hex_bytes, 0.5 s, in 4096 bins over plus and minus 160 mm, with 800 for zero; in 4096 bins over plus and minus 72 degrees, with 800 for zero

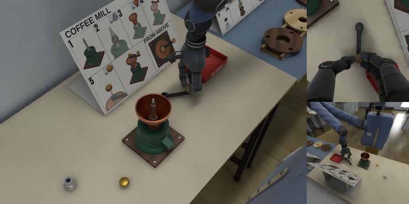R 124 825 762, 0 100 0, -24 0 97, 10, tips 0 -17 176, 15 14 177, -15 18 178. Camera 873, 0 77 64, 100 0 0

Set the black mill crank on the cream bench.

8017FE838800800800FFF8008008008008008008007F17FF
